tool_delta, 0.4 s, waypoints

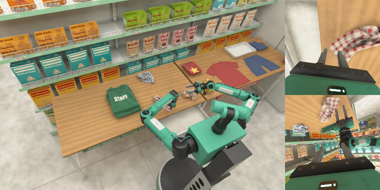R 481 1288 1132, -91 41 6, -7 0 -100, 60. L 341 1496 1071, -1 100 3, -27 -3 96, 36. Base. Camera 2359, 3 77 63, 100 -4 0

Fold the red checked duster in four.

R501500500 L498497549500500500500 B500500500
